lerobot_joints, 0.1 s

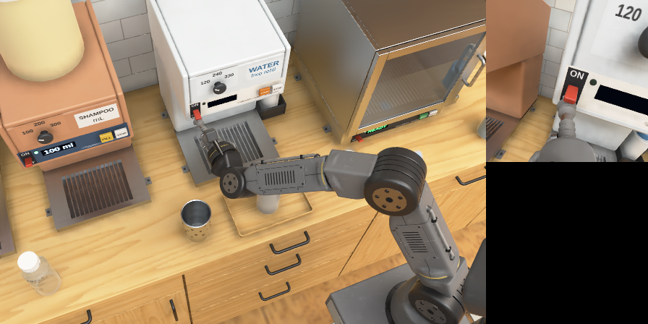R joints -27 32 18 98 42 -54 112, 625 363 293, 99 17 0, 15 -87 47, 40. Torso joints 533. Base. Camera -71 570 1319, 46 -22 -86, -37 -93 4
{"j1.pos": -27.4, "j2.pos": 32.3, "j3.pos": 18.5, "j4.pos": 98.3, "j5.pos": 42.2, "j6.pos": -53.9, "j7.pos": 112.4, "grip.pos": 100, "t1.pos": 533.0, "forward.pos": 0.0, "left.pos": 0.0, "turn_left.pos": 0.0}

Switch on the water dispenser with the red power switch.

{"j1.pos": -27.3, "j2.pos": 31.9, "j3.pos": 18.5, "j4.pos": 98.1, "j5.pos": 42.5, "j6.pos": -53.5, "j7.pos": 111.9, "grip.pos": 100, "t1.pos": 533.1, "forward.pos": 0.0, "left.pos": -0.2, "turn_left.pos": 0.0}
